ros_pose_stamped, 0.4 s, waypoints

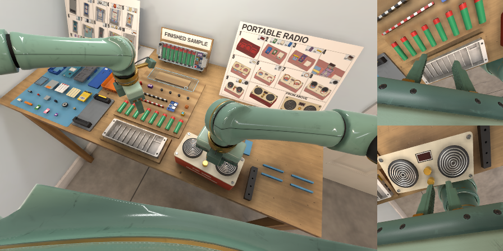R 312 -31 138, 1 0 -100, -32 -95 0, 23. L 468 256 140, 1 0 -100, -79 -62 -1, 50. Base. Camera 110 12 637, 52 9 -85, 17 -98 0
right_pose: {position: {x: 0.3120, y: -0.0314, z: 0.1383}, orientation: {x: -0.986, y: 0.165, z: -0.005, w: 0.001}}
right_gripper: {position: 0.0229}
left_pose: {position: {x: 0.4682, y: 0.2562, z: 0.1397}, orientation: {x: -0.900, y: 0.436, z: -0.003, w: 0.004}}
left_gripper: {position: 0.0505}
base: {forward: 0.0000, left: 0.0000, turn_left: 0.000}

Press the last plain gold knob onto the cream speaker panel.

right_pose: {position: {x: 0.2990, y: -0.1090, z: 0.1727}, orientation: {x: -0.986, y: 0.164, z: -0.006, w: 0.000}}
left_pose: {position: {x: 0.4679, y: 0.2558, z: 0.1397}, orientation: {x: -0.900, y: 0.436, z: -0.003, w: 0.004}}
